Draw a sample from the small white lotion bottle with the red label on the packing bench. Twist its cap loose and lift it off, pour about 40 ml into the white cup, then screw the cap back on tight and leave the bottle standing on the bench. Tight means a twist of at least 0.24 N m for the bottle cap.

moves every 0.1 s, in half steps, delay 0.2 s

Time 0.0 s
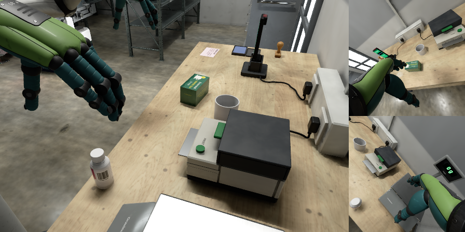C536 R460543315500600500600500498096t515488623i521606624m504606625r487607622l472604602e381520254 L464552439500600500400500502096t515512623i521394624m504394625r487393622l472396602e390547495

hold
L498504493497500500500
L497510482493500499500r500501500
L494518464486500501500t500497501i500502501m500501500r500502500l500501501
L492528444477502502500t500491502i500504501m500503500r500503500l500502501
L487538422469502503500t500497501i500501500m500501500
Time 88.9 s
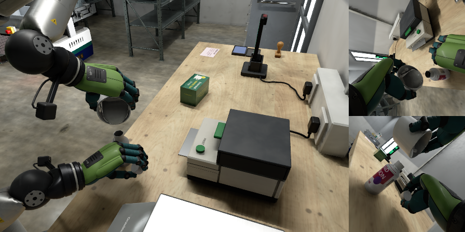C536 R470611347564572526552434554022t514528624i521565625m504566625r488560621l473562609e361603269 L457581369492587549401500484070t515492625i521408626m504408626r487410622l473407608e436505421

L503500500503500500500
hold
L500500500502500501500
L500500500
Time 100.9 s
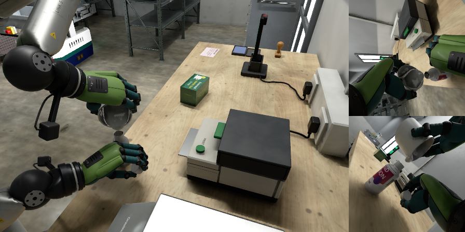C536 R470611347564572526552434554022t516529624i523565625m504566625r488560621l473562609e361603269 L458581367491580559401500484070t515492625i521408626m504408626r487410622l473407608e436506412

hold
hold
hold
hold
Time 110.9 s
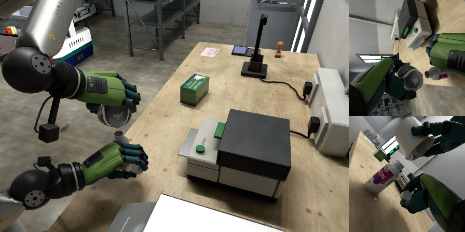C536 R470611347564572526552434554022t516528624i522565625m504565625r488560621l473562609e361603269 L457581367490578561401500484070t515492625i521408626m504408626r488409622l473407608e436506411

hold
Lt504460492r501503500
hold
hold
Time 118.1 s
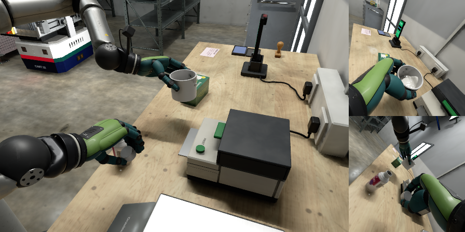C536 R465592341537590525534463586022t515529624i517565625m504566625r488560621l473562609e380556252 L505584409579547461456501410070t515492625i521408626m504408626r488410622l473407608e419544474

R475466495478462520500t504539481i501472488m501487495 L593504507500460500500e556542414
R469476503479464519500 L587512505500464500500e547550412
R461484512477466518500 L577520504500468500500e537552411
R453496518477466518500t506536484i500474489m500487495 L551538501502478501500e521556431
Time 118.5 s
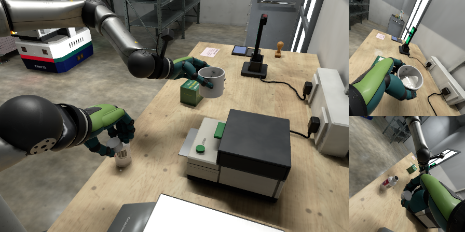C536 R459584340517597516511482598022t513530624i520565625m505567625r488560621l473562609e386548258 L526585413587547487485500401070t515492625i521408626m504408626r488410622l473407608e431553456

R452502523479468516500t506536483i500473489 L528558500502490501500e506560453
R462504520484478513500t507538481i498472487m500486494 L514566502500496500500e494560469
R474502515491486508500t508535484i492473487m500487495 L507566501e490556478
R486500507t513529488i491475488m500490496 L501552498
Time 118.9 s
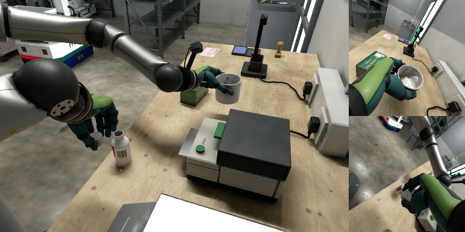C536 R449584343503600503488497599017t510532623i530561625m505566625r488560621l473562609e391543265 L536595414588548499499501400070t515492625i521408626m504408626r488410622l473407608e433566445

R496500502499498502500t515524491i497477491m502491497 L500534500e493528489
Rt514525491m502491497 L501516498
Rm501493497
Ri495476490m501495498
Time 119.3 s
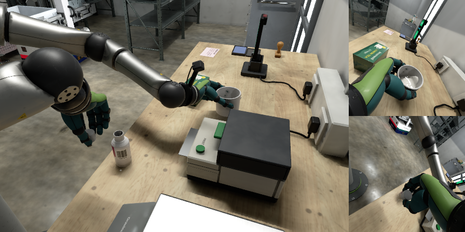C536 R446584344500600500484500599019t513530623i525565626m504564625r488560621l473562609e392543266 L537606414588548500499500400070t515492625i521408626m504408626r488410622l473407608e431572442

hold
hold
Rt502528489i499477491 L500502500
Rt500528489i500478492m501497499 L500508500502500504500
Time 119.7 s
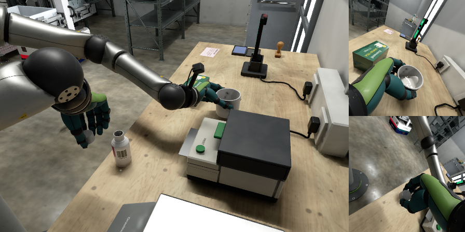C536 R446584344500600500484500599020t520529624i520566626m505563624r488560621l473562609e392543266 L537606414588547500499500400070t515492625i521408626m504408626r488410622l473407608e432572442

L501514498501500508500e496514492
L501518498499500510500
Rt499528489i499477491 L499522502499500507500
L499516502499500504500
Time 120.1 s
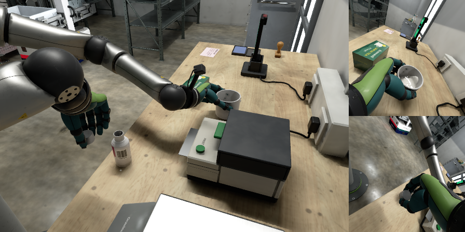C536 R446584344500600500484500599021t519529624i521566626m505563624r488560621l473562609e392543266 L537608414586551500499501400070t515492625i521408626m504408626r488410622l473407608e431574441

L500510500
L500506500
L500504500t501462493i500529499m500508500
Lt501465494i500527499m500507499r500503500
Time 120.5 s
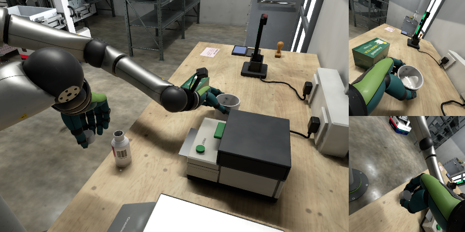C536 R446584344500600500484500599021t517529624i520566626m505564625r488560621l473562609e392543266 L537611414584554499499500400070t515492625i521408626m504408626r488410622l473407608e431575440

L500502500t500483499i500513501m500503500r500501500
Lt501500500i499500500m499500500r499500500
Lt501501500i499499500m500499500r500499500l500499500
Lt501501500i499498500m500498500r500498500l500498499
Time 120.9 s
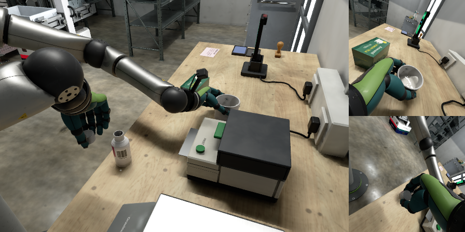C536 R446584344500600500484500599021t516529624i520566626m505564625r488560621l473562609e392543266 L537612414585553499499500400071t514493625i522408626m504407626r488409622l473407608e431575440

Rt501527490m501494498 Lt500501500i500498500m500498500r500497500l500498499
Lt500500501i500499500m500499500r500499500
Lt500508500i500495500m500494500r500492500l500494497
L500498500t500511499i500492499m500493500r500491500l499491496
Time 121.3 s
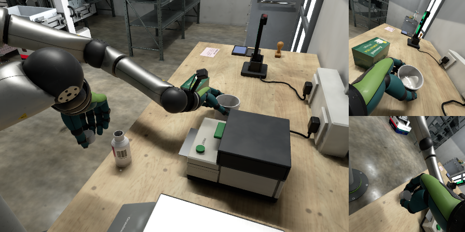C536 R446584344500600500484500599021t516529624i520566626m505564625r488560621l473562609e392543266 L537612414584554499499500400076t515496625i521405626m504405626r487407622l473408608e431575440

hold
Lt500505499
Li500501500m500499499
hold
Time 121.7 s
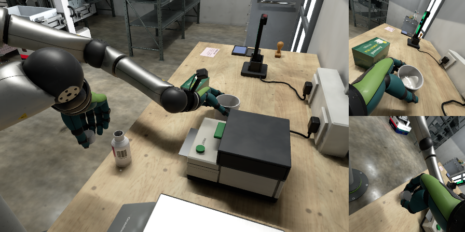C536 R446584344500600500484500599021t515529624i520565625m505564625r488560621l473562609e392543266 L537612414584554499499500400094t515506625i521397625m504399626r487398622l473400605e431575440

Lt500501500l500499499
hold
hold
L498494499i500499500r500499500
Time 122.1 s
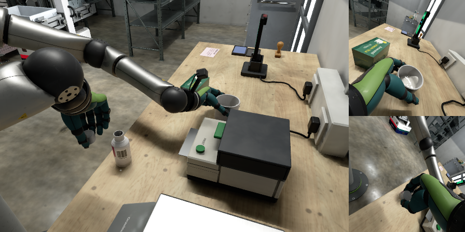C536 R446584344500600500484500599021t515529624i520565625m505564625r488560621l473562609e392543266 L537612414584553499499500400095t515508624i521398625m504398625r487398622l473400605e431575440

L496484499
L494466501t500501500i500499500m500499500r500499500l499496498
L490450502
L482440500500504500500
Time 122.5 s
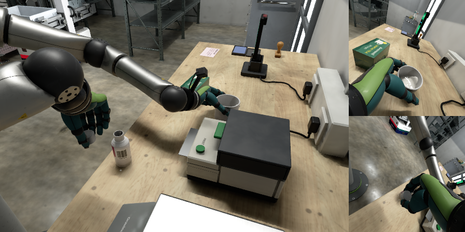C536 R446584344500600500484500599021t515529624i520565625m505564625r488560621l473562609e392543266 L536609414584554499499500400096t515508624i521397625m504398625r487397622l473402605e431574442

L470440496500512500500i500501500
L453446494497524497500
L434452492495536496500t500499500m500501500l500499500
L421460486497544495500i500501500r500501500e447468604
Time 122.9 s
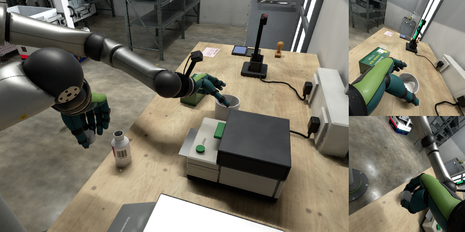C536 R446584344500600500484500599021t515529624i520565625m505564625r488560621l473562609e392543266 L531596413584553494492500400096t515509624i521398625m504397625r487397622l472399604e428570453

L414464481497550495500t500499500r500499500l500501500
L410476474495552496500t500499500m500502500r500502500
L401486469495552496500t500499500i500501500m500501500r500499500l499497499
L399494462495550496500m500502500r500502500l500502501
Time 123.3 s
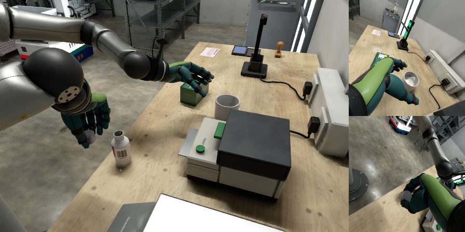C536 R446584344500600500484500599021t515529624i520565625m505564625r488560621l473562609e392543266 L513587409579549464460498408094t515508624i521399625m504398625r487397622l473400604e415563474

L398500457494552495500t500499500i500501500r500502500
L398506454494552495500l500502501
L395508451495552496500t500499500i500501500m500501500r500502500l500501501
L396506450495552496500l500501501
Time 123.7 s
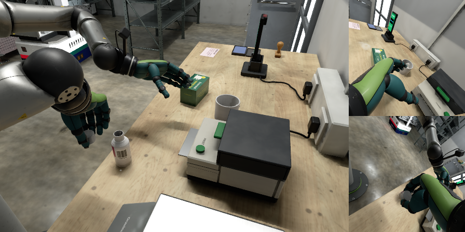C536 R446584344500600500484500599021t515529624i520565625m505564625r488560621l473562609e392543266 L491586399562545436429498430091t515506624i521400625m504400625r487399622l472401605e402555487

L399504452495552496500t500498500m500501500r500499500l500497499
L408514454495550496500i500501500m500501500r500501500l500499500
L421528457495546496500r500499500l500501500
L446536465496536499500t500496500i500502500m500502500r500503500l500502501
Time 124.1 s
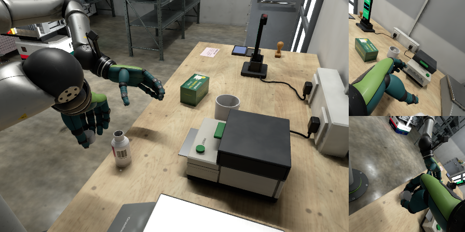C536 R446584344500600500484500599021t515529624i520565625m505564625r488560621l473562609e392543266 L468587388535541416408499461089t515505624i521401625m504401625r487400622l472401605e394547493

L475534479497522500500t500499500e496522499
L493534489498514499500l500501501
L496532492500510500500
L498530490500508500500i500501500m500501500r500501500
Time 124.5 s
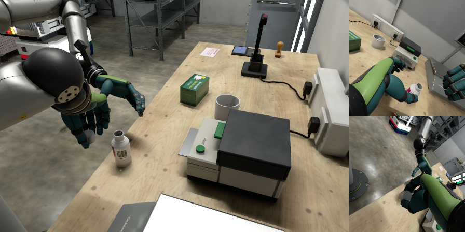C536 R446584344500600500484500599021t515529624i520565625m505564625r488560621l473562609e392543266 L457594381516539409402500483084t515502624i521403625m504403625r487402622l472402606e393551493

L499530494498508499500t500499500
L503526497498506499500
L501516498500504500500
Rt504528489i500478492m500495498
